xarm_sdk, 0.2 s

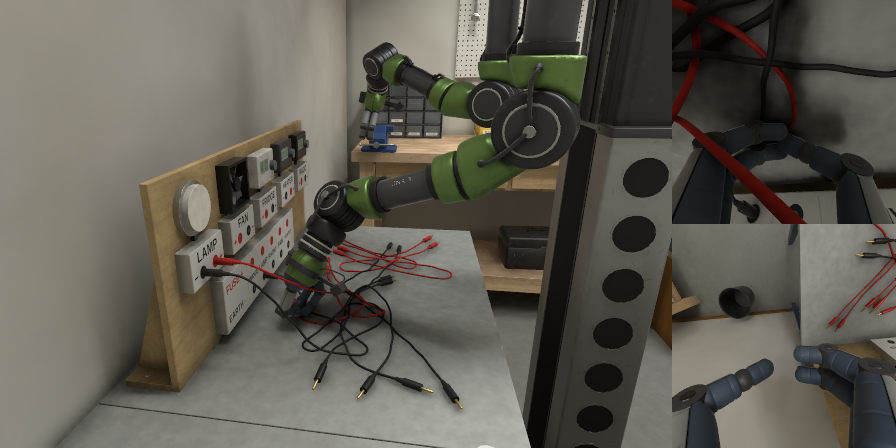R 383 -460 1054, 20 0 -98, 0 100 0, 19, tips 0 -19 129, 12 18 131, -12 18 131. L 447 136 803, 24 -20 -95, 45 89 -7, 0, tips 0 3 130, 12 -6 130, -12 -2 131. Base. Camera 225 874 1252, 18 -93 -33, -98 -18 -2
right.set_servo_cartesian([382.7, -460.4, 1054.1, -180.0, 11.6, 179.9])
right.set_gripper_position(130)
right.move_thumb(0.0, -18.6, 129.2)
right.move_index(11.5, 17.7, 130.8)
right.move_middle(-11.5, 17.7, 130.8)
left.set_servo_cartesian([447.4, 136.2, 802.9, -175.9, 17.7, 154.3])
left.set_gripper_position(0)
left.move_thumb(0.0, 2.9, 130.0)
left.move_index(11.5, -5.7, 129.9)
left.move_middle(-11.5, -2.4, 131.5)
base.move(0.0, 0.0, 0.0)

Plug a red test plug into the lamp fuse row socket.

right.set_servo_cartesian([383.0, -460.2, 1054.2, -180.0, 11.7, 179.9])
right.set_gripper_position(132)
right.move_thumb(0.0, -18.8, 129.3)
right.move_index(11.5, 18.0, 131.0)
right.move_middle(-11.5, 18.0, 131.0)
left.set_servo_cartesian([444.2, 145.7, 800.3, -175.9, 17.6, 154.2])
left.move_thumb(0.0, -3.4, 126.1)
left.move_index(11.5, -1.8, 128.9)
left.move_middle(-11.5, 3.6, 128.4)
